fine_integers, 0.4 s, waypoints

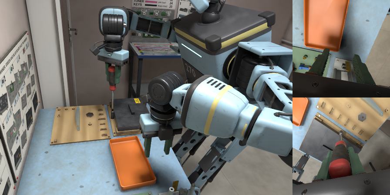R 467 -18 1040, -2 0 -100, 71 -70 -1, 29. L 392 320 960, 0 0 -100, -100 2 0, 50. Base. Camera 599 758 1399, -30 -82 -48, -95 29 9
46690,-1768,104021,-28872,-12152,239,2903,39180,32046,95966,22031,-22368,-8,5026,0,0,0

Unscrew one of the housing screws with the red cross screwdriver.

46953,-1739,103827,-20016,-24299,27,11,39208,32048,95949,22028,-22364,-15,5026,0,-5,0
